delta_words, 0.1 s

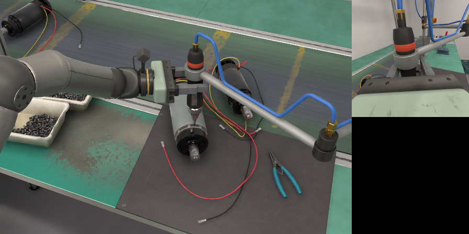R 50 693 839, 99 7 12, 12 0 -99, 52. Base. Camera 975, -1 70 71, 100 2 0

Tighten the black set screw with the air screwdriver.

R left 5 up 1 away 2 tipaway 0 close 1 B500500500
